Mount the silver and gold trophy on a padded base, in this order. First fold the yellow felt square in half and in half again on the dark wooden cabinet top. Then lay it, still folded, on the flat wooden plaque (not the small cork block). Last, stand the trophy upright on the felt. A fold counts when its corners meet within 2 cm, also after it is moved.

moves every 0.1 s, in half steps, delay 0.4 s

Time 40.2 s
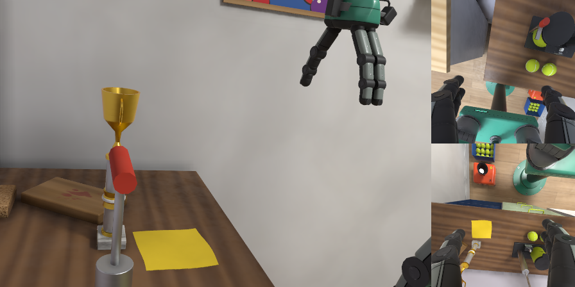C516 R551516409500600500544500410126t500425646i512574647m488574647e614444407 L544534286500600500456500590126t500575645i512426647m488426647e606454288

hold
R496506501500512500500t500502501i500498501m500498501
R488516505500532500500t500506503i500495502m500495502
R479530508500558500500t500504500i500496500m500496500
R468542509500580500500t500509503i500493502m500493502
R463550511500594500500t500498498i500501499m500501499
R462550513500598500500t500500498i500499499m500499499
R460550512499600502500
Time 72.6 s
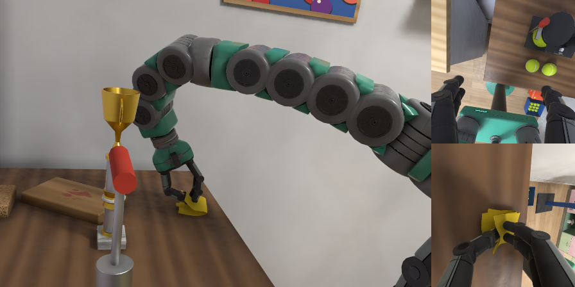C516 R498598472543589513584455530002t500489645i512509646m488508647e521515437 L544534286500600500456500590126t500575645i512426647m488426647e606454288

R496494501493500523500t500499500i500501500m500502500
R501492498493500521500t500493500i500506500m500507500
R501482503493500523500t500499500i500502500m500501500
R510470507493502521500t500494500i500507500m500506500
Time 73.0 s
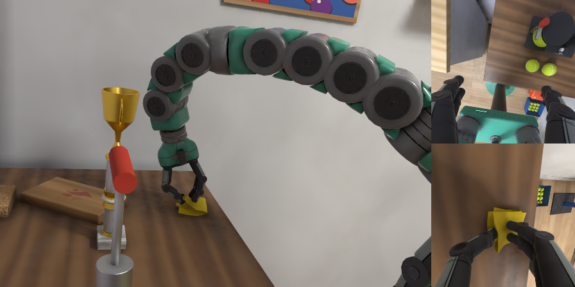C516 R497598471528596508590471532011t500485646i512514647m488514646e529505439 L544534286500600500456500590126t500575645i512426647m488426647e606454288

R519456512496506518500t500499500i500502500m500501500
R521452513498506514500t500494500i500506500m500507500
R518466510497504510500t500490500i500510500m500511500
R510480507t500490500
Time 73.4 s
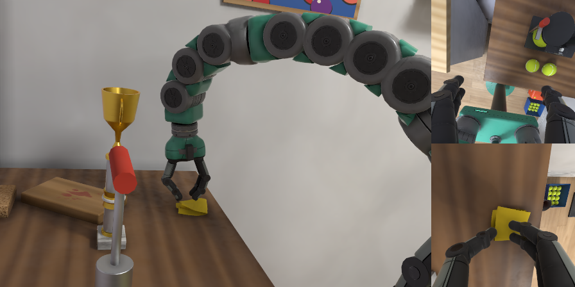C516 R496596471512599503594488533020t500481646i512518647m488518647e537498441 L544534286500600500456500590126t500575645i512426647m488426647e606454288

hold
R500498500500500500500
hold
hold
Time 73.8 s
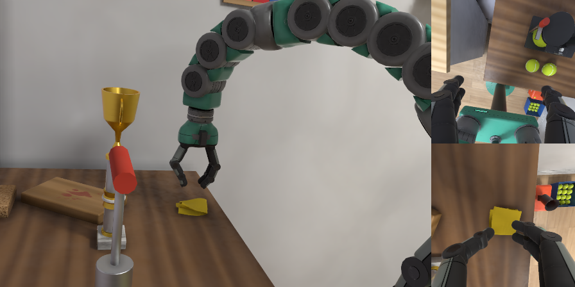C516 R499588474501600500595499530033t500474646i512524647m488525647e547489444 L544534286500600500456500590126t500575645i512426647m488426647e606454288

R500506500499504504500
R501512496497508510500
R504522493496514518500
R505530491495520523500
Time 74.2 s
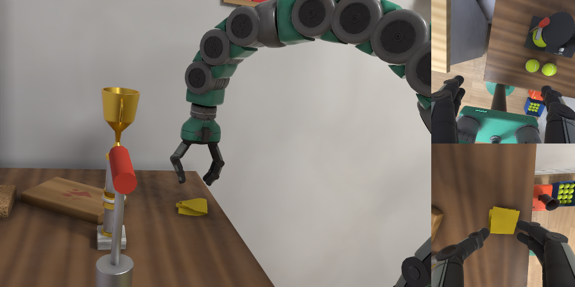C516 R500587474500600500596500530045t500468646i512530647m488531647e548489444 L544534286500600500456500590126t500575645i512426647m488426647e606454288

R506536489495520523500
R505532491496518520500
R502528494500512515500
R503528499499506508500
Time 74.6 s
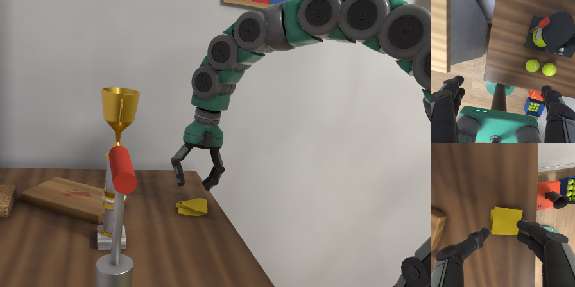C516 R500590473491600498597509522046t500468646i512531647m488531647e551488445 L544534286500600500456500590126t500575645i512426647m488426647e606454288

R500526500
R500524500
R501516498
hold
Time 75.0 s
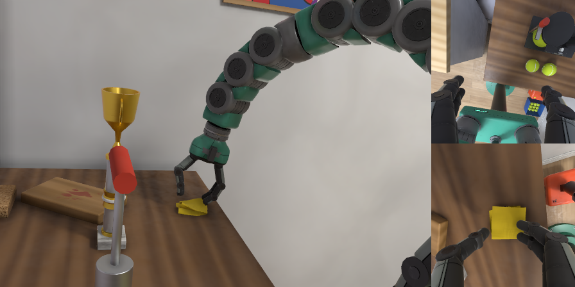C516 R501597471479598498597521511046t500468646i512531647m488531647e558489448 L544534286500600500456500590126t500575645i512426647m488426647e606454288

R504492501501498492500i500501500
R507478504502496482500
R510478507504490476500
R515490507505484472500
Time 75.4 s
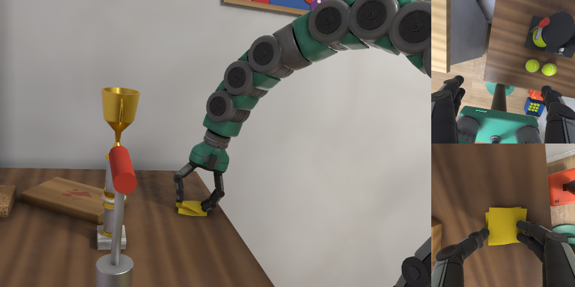C516 R501600472478597498597522511045t500468646i512530647m488530646e558492449 L544534286500600500456500590126t500575645i512426647m488426647e606454288

R517500507505482472500
R514502509507480473500
R513508506505484478500
R505512504505490485500
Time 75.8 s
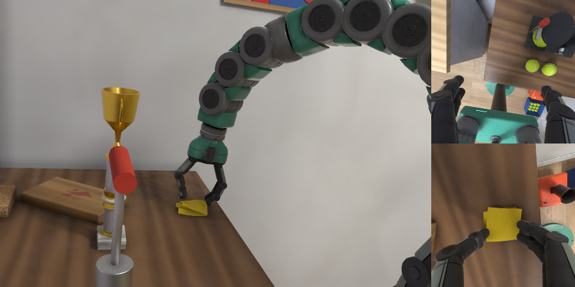C516 R503597472491600498598509516046t500468646i512531647m488531646e554490446 L544534286500600500456500590126t500575645i512426647m488426647e606454288

R502518501
R500524500502498494500
R502518501
R502510501
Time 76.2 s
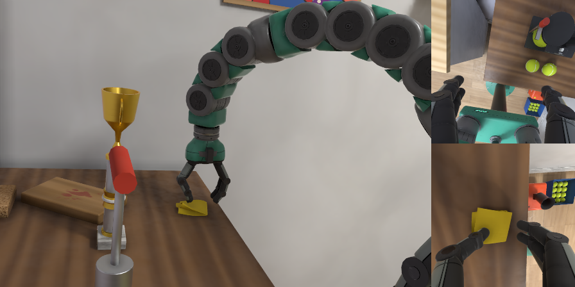C516 R506598474508600502596492528046t500468646i512531647m488531646e546493444 L544534286500600500456500590126t500575645i512426647m488426647e606454288

R517504506499500502500
R538504512
R552504515499502502500
R556504516499502502500
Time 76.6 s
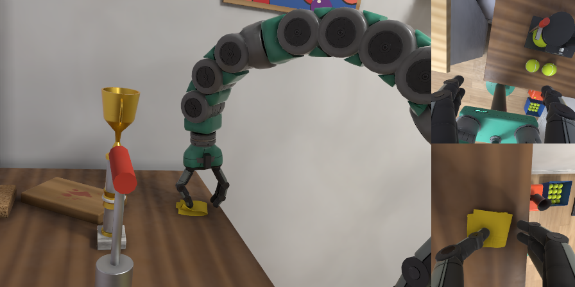C516 R506601474511599503595488529046t500468646i512531647m488531646e543497443 L544534286500600500456500590126t500575645i512426647m488426647e606454288

R556504516499500502500
R553504517499500502500
R548506515498500506500t500501500
R538508512496500513500
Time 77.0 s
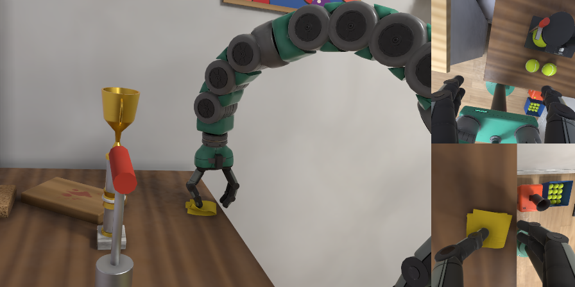C516 R513601476509600503595491529047t500467646i512531647m488531646e548494445 L544534286500600500456500590126t500575645i512426647m488426647e606454288

R523510507495500522500t500502500
R514512502495500530500e578496538
R508512501495502534500t500503500e587502543
R506512500495502536500
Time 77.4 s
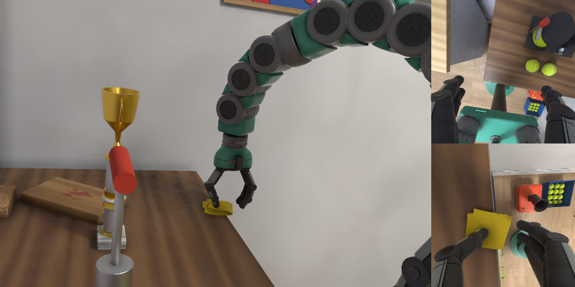C516 R523602480504600502596496529047t500467646i512531647m488531646e557491449 L544534286500600500456500590126t500575645i512426647m488426647e606454288

R504512499495500536500t500502500
R504512501495500536500t500502500i500499500m500499500
R503512499493502535500
R500510500493504535500t500502500i500498500
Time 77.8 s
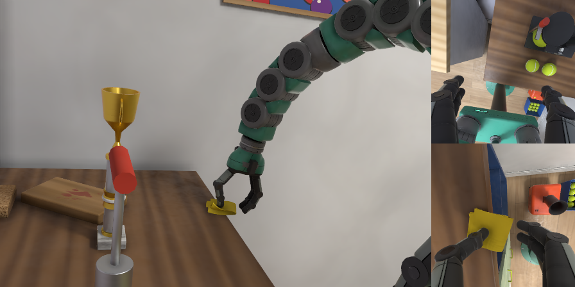C516 R526604480482598498594518528046t500467646i512531647m488531646e573490456 L544534286500600500456500590126t500575645i512426647m488426647e606454288

R501512498495504536500t500503500m500498500
R501510498495502536500t500501500m500499500
R498508499495502536500t500502500i500499500m500499500
R497510497493502535500t500504499i500497499m500497499
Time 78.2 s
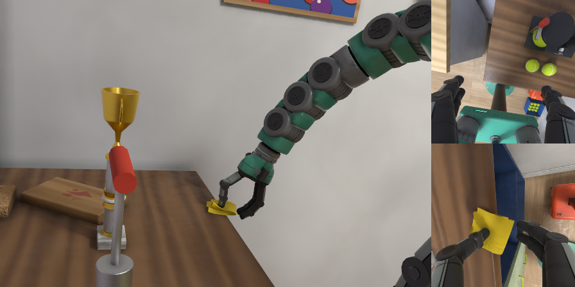C516 R525606480458590494587542526044t500469646i512530647m488530646e592495466 L544534286500600500456500590126t500575645i512426647m488426647e606454287

R497508497493504535500t500503500i500497500m500497500
R498506499493504535500t500503500i500498500m500498500e587604516
R498504499493504529500t500500501i500500501m500500501e562580509
R498500499496502520500t500501500e532544506
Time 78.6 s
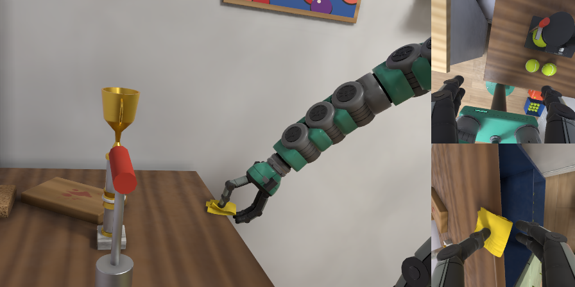C516 R525607480436576492573564523041t500470645i512529647m488529646e612508475 L544534286500600500456500590126t500575645i512426647m488426647e606454287

R498498499499500510500t500504499i500497500m500497500e511516504
Rt500503500m500496500
Rt500503499i500497499m500497499
R498500499500500500500t500500501i500499500m500499500
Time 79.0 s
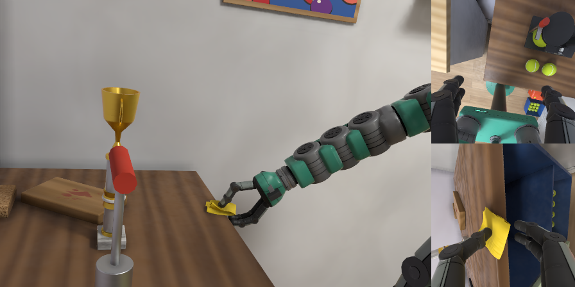C516 R524608479420560491558580517037t500472646i512527647m488527647e629528478 L544534286500600500456500590126t500575645i512426647m488426647e606454288

Ri500499500m500499500
hold
hold
Rt500500499
Rt500502499
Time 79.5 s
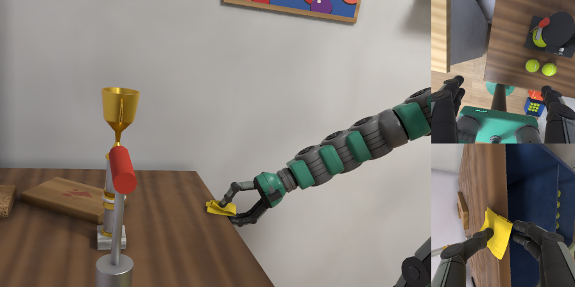C516 R523608479419557491555582517031t500475645i512524646m488524646e630530479 L544534286500600500456500590126t500575645i512426647m488426647e606454288

R498498499t500505499i500498500m500497500
R498494499t500501500i500499500m500499500
R498494499t500504500i500495500m500495500
R498494499t500504500m500495500
R496494499t500504500i500495500m500495500e491484501
R496492499t500504500i500495500m500495500e489482501
R496492499t500504500i500495500m500495500
Rt500504500i500495500m500495500
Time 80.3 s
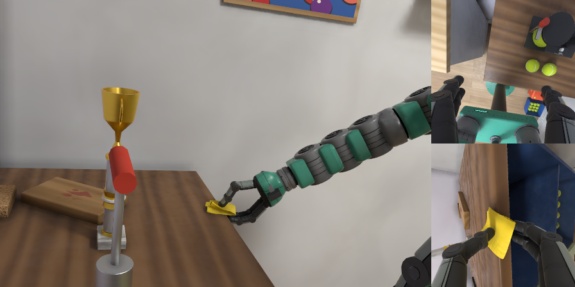C516 R523607479419557491555582517027t500478645i512522646m488521647e630529479 L544534286500600500456500590126t500575645i512426647m488426647e606454288

R498498499t500504500i500495500m500495500
R500498500t500504500i500495500m500495500
Rt500504500i500495500m500495500
Rt500504500i500495500m500495500
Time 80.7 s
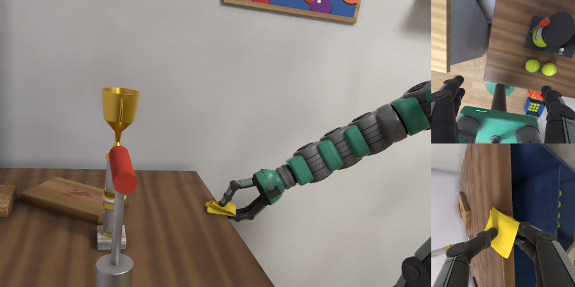C516 R522605479419557491555581517015t500483645i512516647m488515647e628526479 L544534286500600500456500590126t500575645i512426647m488426647e606454288

Rt500505500i500495500m500495500
Rt500506500i500494500m500494500
Rt500501499i500493499m500493499
Ri500492499m500495499
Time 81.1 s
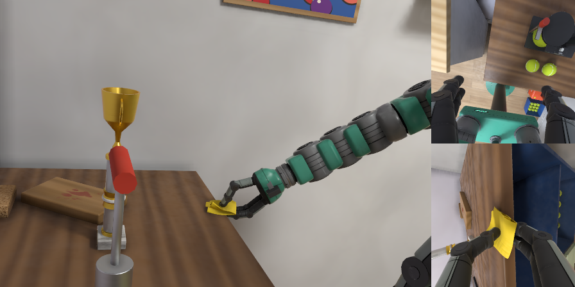C516 R522605479419557491555581517005t500488645i512510647m488509647e628526479 L544534286500600500456500590126t500575645i512426647m488426647e606454288

Rt500507497i500495497m500494497
Rt500510497i500496498m500493497
Ri500497498
Rt500510497
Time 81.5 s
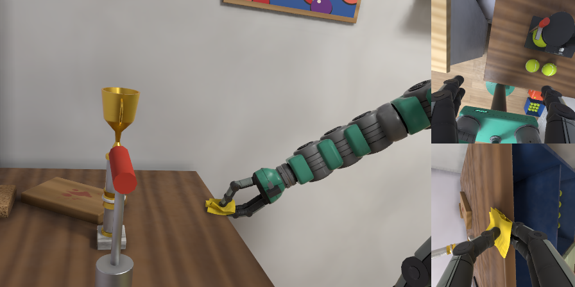C516 R522605479419557491555582517003t500487647i512506648m488507648e629526479 L544534286500600500456500590126t500575645i512426647m488426647e606454288

hold
R496492499501500498500
R494478498501496496500
R490458497502494492500e465430491
R484440497503492490500i500495498e453408483
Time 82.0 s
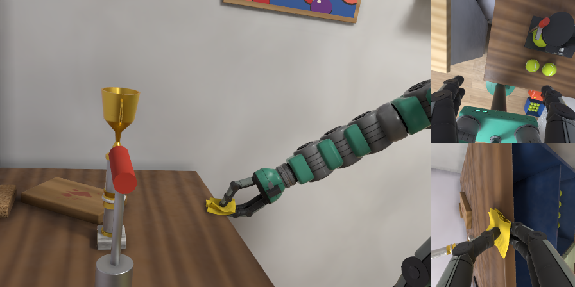C516 R522605479419557490555582517002t500487647i512506648m488507648e628526479 L544534286500600500456500590126t500575645i512426647m488426647e606454288

R478434497503488490500e446408478
R470438495504486493500t500506497i500496498m500494497e444422478
R452452487506484496500
R430468482506482500500
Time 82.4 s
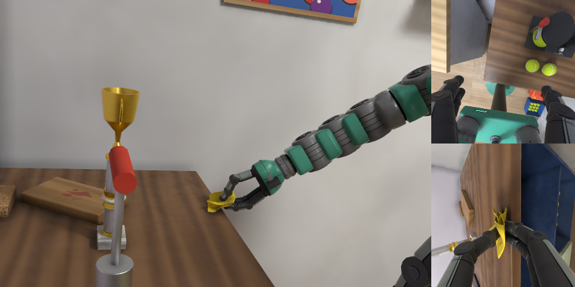C516 R521599478421561489558579520000t500490646i512506647m488507648e625518478 L544534286500600500456500590126t500575645i512426647m488426647e606454288

R412482478506480502500t500506498
R401494474505478504500
R395498473504476506500
R393500472506476506500
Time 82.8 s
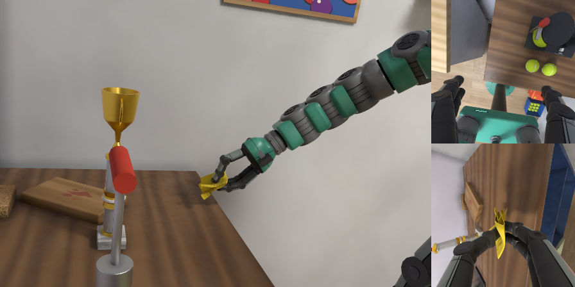C516 R513587476426565483559575529000t500490646i512506647m488507648e612501473 L544534286500600500456500590126t500575645i512426647m488426647e606454288

R395498473506476506500t500507497i500495498
R395500475506478506500m500493497
R393502472504476508500
R393500474504476508500
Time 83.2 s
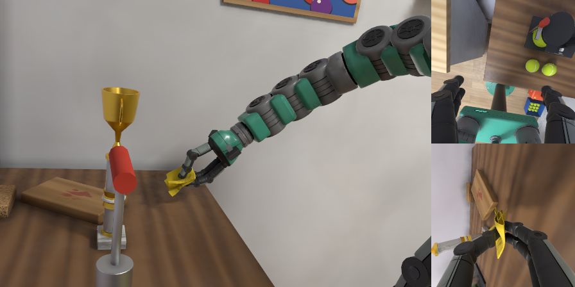C516 R492585471429565473552575541000t500490646i512506647m488507648e592501472 L544534286500600500456500590126t500575645i512426647m488426647e606454288

R395502475504478508500
R395498475506478508500
R395498475506478508500e392548476
R397500475503478509500e397552488
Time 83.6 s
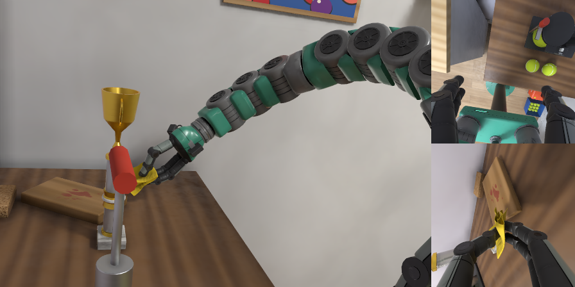C516 R470585464432563462540575553000t500490646i512506647m488507648e569506467 L544534286500600500456500590126t500575645i512426647m488426647e606454288

R409500477501480509500e415558498
R426500482500484506500e435560498
R455500490501490504500e462546500
Re485524500
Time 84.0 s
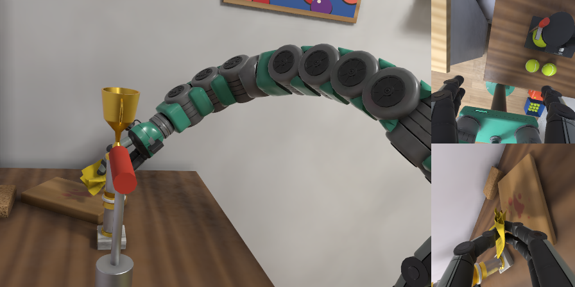C516 R448584459437562453527574561000t500490646i512506647m488507648e545516461 L544534286500600500456500590126t500575645i512426647m488426647e606454288

R497500501t500506498m500494498
R500502500497502501500i500496499
hold
R502502501
